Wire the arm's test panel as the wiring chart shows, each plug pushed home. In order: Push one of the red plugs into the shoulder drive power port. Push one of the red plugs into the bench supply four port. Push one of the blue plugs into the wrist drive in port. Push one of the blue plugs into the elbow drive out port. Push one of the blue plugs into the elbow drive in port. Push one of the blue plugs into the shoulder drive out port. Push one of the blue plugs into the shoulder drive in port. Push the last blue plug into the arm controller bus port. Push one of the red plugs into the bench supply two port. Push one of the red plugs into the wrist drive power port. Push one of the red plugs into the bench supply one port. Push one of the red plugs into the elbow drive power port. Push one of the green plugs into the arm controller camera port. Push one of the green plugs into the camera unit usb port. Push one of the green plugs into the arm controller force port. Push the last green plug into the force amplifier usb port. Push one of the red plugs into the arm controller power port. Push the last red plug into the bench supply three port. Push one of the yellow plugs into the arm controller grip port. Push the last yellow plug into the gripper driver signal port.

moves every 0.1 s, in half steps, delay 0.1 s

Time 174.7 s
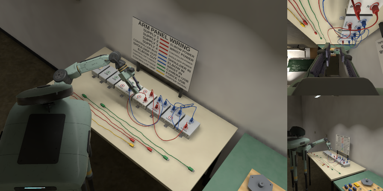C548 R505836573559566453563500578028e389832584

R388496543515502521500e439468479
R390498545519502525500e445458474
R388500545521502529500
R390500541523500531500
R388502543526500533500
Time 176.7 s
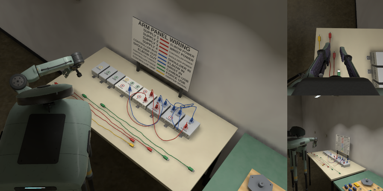C548 R387853617455581537563500578028e340809545

R415558534511502512500e465528472
R429560527504502506500e467534477
R447560520e475534489
R465560516e482532495
R480552509e488526501
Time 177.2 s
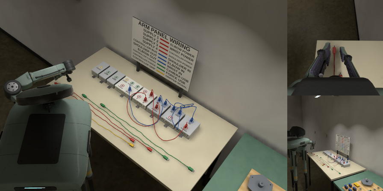C548 R370869624450577540563500578028e332817540

R492542504e492520502
R498524500
R500508500
hold
hold
R502520498
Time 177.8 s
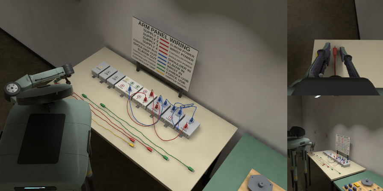C548 R368875624450576541563500577028e331820540

R502540496
R502546498
R500540500e498514506
R500530500
R500520498
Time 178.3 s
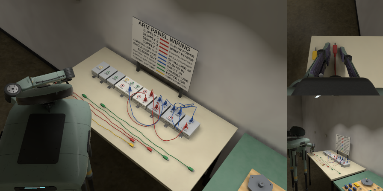C548 R369884624450576541563500577028e331824542

R500512500
R500504500
R500504500500500498472
hold
hold
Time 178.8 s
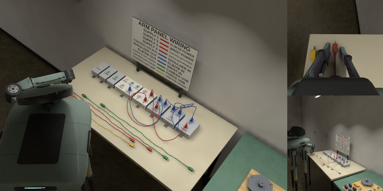C548 R369886624450577541563500577026e330825542

R500504502500500500500
hold
hold
hold
hold
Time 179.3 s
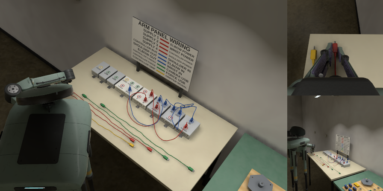C548 R369886624450576541563500577015e330825542

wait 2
R504474500
R510444500e508472496
R526420497498500496500e516460499
R544410496496500492500e520460507
R564412495489500482500e525468517
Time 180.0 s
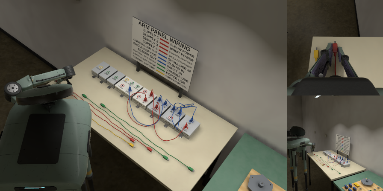C548 R373873623452578540564499577015e333818542

R582416492485500471500e527480527
R596424492480502461500e530492535
R600436491476502457500e532500541
R604448491474504453500e532510545
R606456491474506449500e530520547
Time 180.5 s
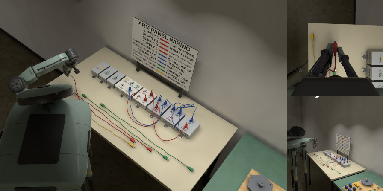C548 R397852621480595525563492577015e341816551

R608462491472506447500e532530551
R608470493472508447500e534538552
R614474493470510447500e538540552
R612478493468510449500
R616484491466510452500
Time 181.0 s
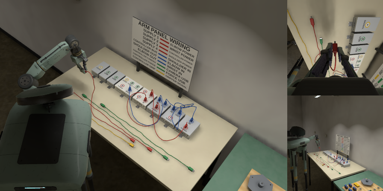C548 R426843619528596498563483576015e352825565

R618488493466510455500
R616492493466508461500e560548547
R618494491466508463500e564542543
R622498490469506469500
R624500490471504477500
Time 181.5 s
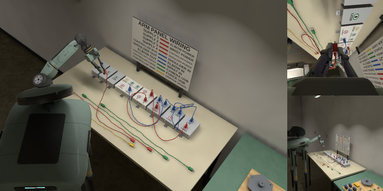C548 R458840616559573467563484576015e370837579

R626502488477502489500
R624504486486500499500e591496526
R626508486490500504500e593486516
R624514486492498506500e599486514
R620522489494498506500e598492508
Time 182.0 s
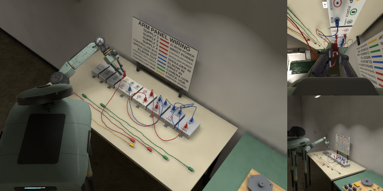C548 R492841613561563453564495577015e396837585

R614530489496498504500e592500502
R602542489498498504500e582508498
R586550490498498504500e570512497
R562556495e548522498
R542558498e524526499
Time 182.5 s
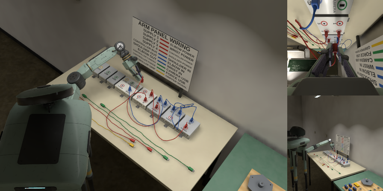C548 R519851610559564450564501577015e418840585

R522552499
R510542500
R502524500
R500508500
hold
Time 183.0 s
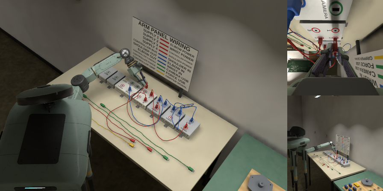C548 R524862609559564451563500577015e419845585

hold
R494516506
R488532511
R490534508
R496526504
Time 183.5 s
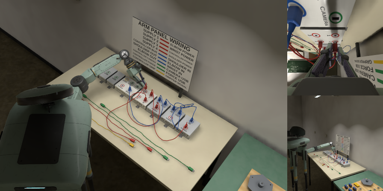C548 R522867611559564451563500577015e417848586

R500520500
R500516500
R498514500
R498516500
R500520500
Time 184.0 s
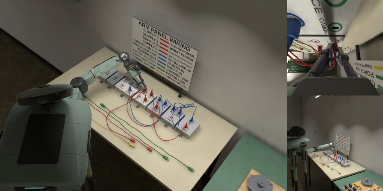C548 R522871611560564451563500577015e416851586

R500522500
R500526500
R500530500e498504500
R502526500
hold
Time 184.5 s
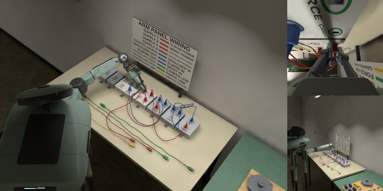C548 R522873611561562451563499577015e416852586

hold
R502510500
R502500500
R502498500
R500498500
R500498500
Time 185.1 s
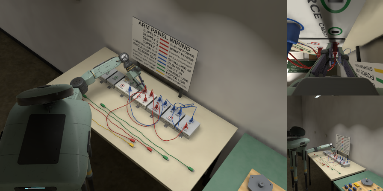C548 R522873611559564451564501577015e417851586

hold
hold
hold
R500502500
R500506500500500500513
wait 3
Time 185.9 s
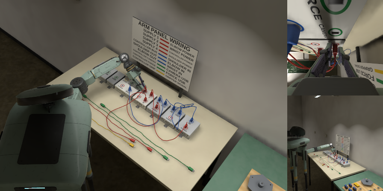C548 R522874611559564451563500577025e417851586

R498496500
R490470506
R481438513502502498500
R473412513514508491500e488454501
R470404505527516483500e472450501
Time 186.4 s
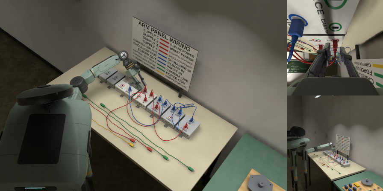C548 R519864613559564452564498576028e415845586

R469402481543526474500e446460500
R470410459557534467500e430472501
R473426439564538465500
R479444429565538467500
R484464423565538471500
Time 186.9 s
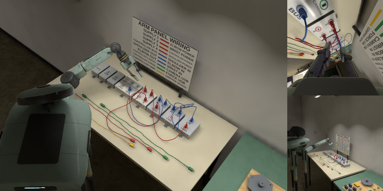C548 R512841603566568467574448542028e397839586

R488476420565540473500e448508494
R490484418565540475500e454508494
R490488420563540479500e466512496
R490494418563540481500e472508495
R492500418561540483500e476504495
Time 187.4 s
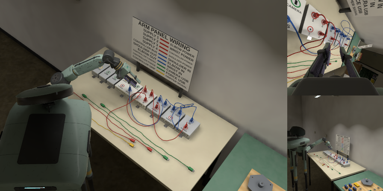C548 R509835581573567484562426474028e386841584

R494504420559540487500
R494506420556540491500
R494508420552540496500
R494512422548540500500
R494516420544542502500e516484501
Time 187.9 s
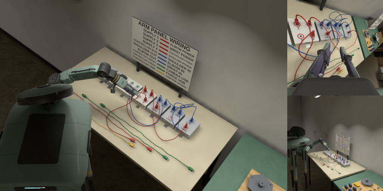C548 R507837560574566492535451421028e385840584

R496518420540542502500e518486503
R496520422534542504500e524488505
R496524422530542505500e534492504
R496532422526544505500e538498504
R496538420524544505500e540504506
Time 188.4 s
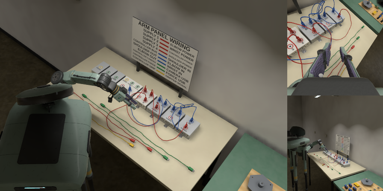C548 R506843538569572487500483401028e392837585

R496550420522546505500e542510506
R496562420518546503500e540520506
R497572430512538501500
R497576442508528500500
R498576460502516500500
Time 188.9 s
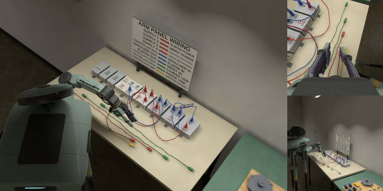C548 R505859517559577475462500408028e403843586

R497568478
R497556488
R500542496e496518500
R500524498e496506500
hold
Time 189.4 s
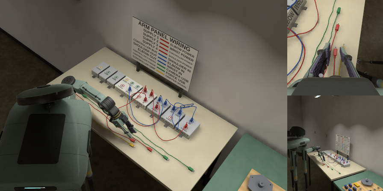C548 R505874512558577473458500409028e403850587

hold
hold
R496520502500508500500
R494540502500514500500
R496544502500512500500
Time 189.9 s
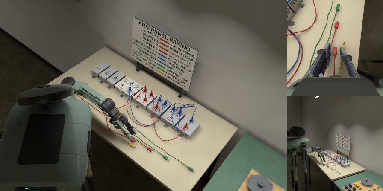C548 R504879513557577470453500412028e401854586

R498538502500506500500
R498530500
R498522500
hold
R500508500500500502472
